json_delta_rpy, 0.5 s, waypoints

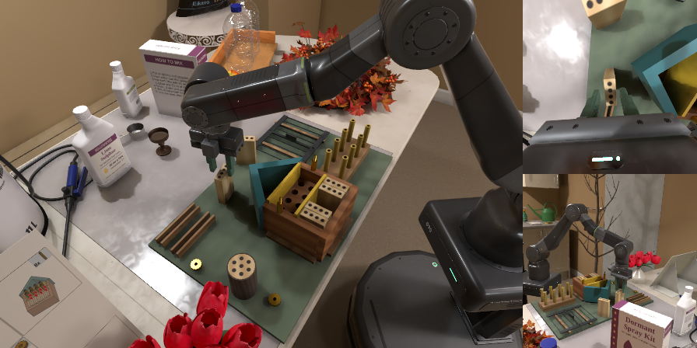R 681 -195 118, 0 0 -100, -92 40 0, 36. Camera 610 354 671, -3 -69 -73, -100 7 -2

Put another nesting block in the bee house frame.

{"arm": {"position": {"x": -0.2, "y": 0.1, "z": -7.0}, "grip": 0.00}}
